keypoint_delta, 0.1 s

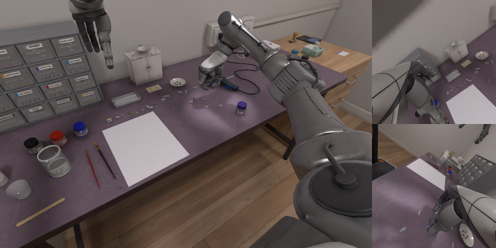R 100 444 702, -1 100 -1, -89 -1 -45, 7, tips 17 34 123, 18 67 124, 7 47 80, -11 44 72. L -211 211 499, 0 100 0, 53 0 -85, 104, tips 9 10 133, 25 -112 135, 6 -113 135, -11 -113 131. Camera 1270, 0 68 73, 100 0 0

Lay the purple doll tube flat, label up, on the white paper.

R486524515502499504503500500t500501499i500500500m500500500r499500500 L500500500500500500500500500
